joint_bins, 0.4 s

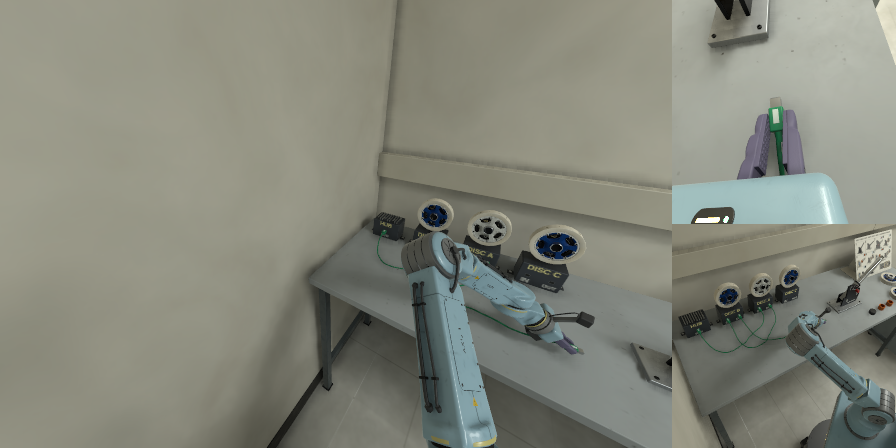R joints -3 59 -59 107 -31 29 -84, 399 -428 42, -38 -75 -54, -90 45 0, 15. Torso joints 473. Base. Camera 31 185 626, 87 1 -50, 1 -100 0

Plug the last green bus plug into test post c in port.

126 120 121 129 112 54 128 0 128 128 128 128
